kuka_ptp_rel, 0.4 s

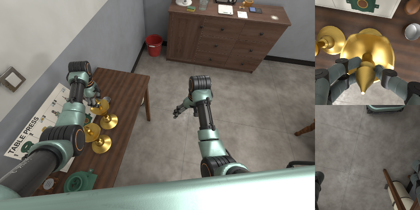R joints 13 -5 94 -5 -107 -90, 482 -208 1017, 0 0 -100, 0 100 0, 126, tips 0 -75 146, 12 74 147, -12 74 147. L joints 38 4 56 1 -96 166, 602 279 1018, -4 3 -100, 98 -20 -5, 16, tips 0 17 145, 12 -17 147, -12 -15 146. Torso joints 945. Base. Camera 124 -7 1693, 53 -5 -84, -10 -100 0

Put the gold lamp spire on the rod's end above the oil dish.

R: PTP_REL {A1 0.18, A2 -0.04, A3 -0.31, A4 -0.05, A5 0.07, A6 0.02}
L: PTP_REL {A1 0.39, A2 0.01, A3 -1.17, A4 0.00, A5 0.73, A6 -0.04}
L: GRIP(1.3)
